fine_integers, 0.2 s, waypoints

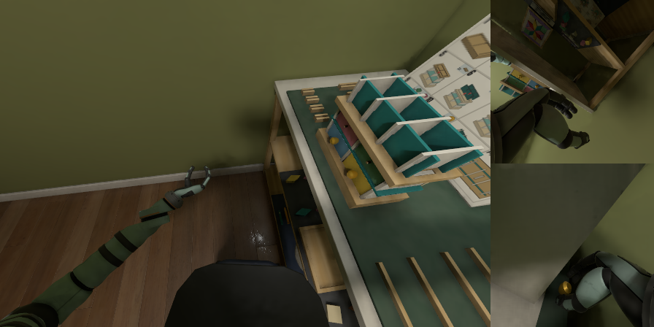R 508 -742 828, 25 -8 -97, 96 -8 25, 32, tips 13 17 104, 18 61 105, 3 62 106. L 498 184 704, 100 -5 6, 5 100 0, 36, tips 12 -15 105, 18 -63 105, 3 -63 105. Base. Camera 218 2 1219, 52 3 -86, 4 -100 -1
50829,-74219,82827,21467,19604,1902,3214,1277,1672,10423,1781,6115,10516,301,6177,10574,49831,18372,70371,406,15130,-365,3569,1230,-1499,10475,1750,-6325,10522,331,-6331,10525,0,0,0

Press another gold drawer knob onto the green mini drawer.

51065,-74536,82899,21680,19276,1949,3256,1299,1664,10423,1775,6063,10525,301,6254,10556,49831,18376,70357,407,15133,-364,3557,1243,-1507,10477,1748,-6344,10524,334,-6337,10521,3,-11,-1
